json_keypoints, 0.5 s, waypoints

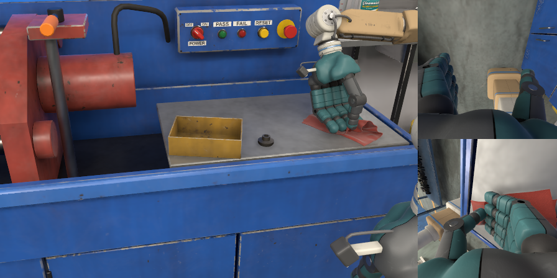R 417 -364 34, -13 51 -85, 21 -82 -53, 0, tips 0 -15 179, 43 4 183, 14 4 183, -14 4 183, -43 4 183. L 660 241 47, 0 0 -100, 0 -100 0, 156, tips 0 97 180, 43 -93 183, 14 -93 183, -14 -93 183, -43 -93 183. Camera 968 536 495, -18 -87 -46, -98 20 1
{"right": {"points": [433.0, -425.0, 135.9, 415.0, -355.5, 39.2, 419.3, -371.9, 28.7], "thumb": [0.0, -15.3, 179.5], "index": [42.7, 4.2, 183.2], "middle": [14.2, 4.2, 183.2], "ring": [-14.2, 4.3, 183.3], "little": [-42.7, 4.2, 183.2]}, "left": {"points": [660.1, 241.0, 166.9, 659.8, 153.1, 46.6, 659.9, 329.5, 47.1], "thumb": [0.0, 96.6, 180.2], "index": [42.7, -93.4, 183.4], "middle": [14.2, -93.4, 183.4], "ring": [-14.2, -93.4, 183.4], "little": [-42.7, -93.4, 183.4]}}

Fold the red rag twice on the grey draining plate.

{"right": {"points": [433.0, -426.0, 132.7, 415.1, -356.4, 36.1, 419.3, -372.8, 25.5], "thumb": [0.0, 3.0, 171.0], "index": [42.7, -3.8, 179.4], "middle": [14.2, -3.8, 179.5], "ring": [-14.2, -3.7, 179.5], "little": [-42.7, -3.8, 179.4]}, "left": {"points": [660.2, 241.1, 167.1, 659.9, 153.3, 46.8, 659.9, 329.7, 47.4]}}
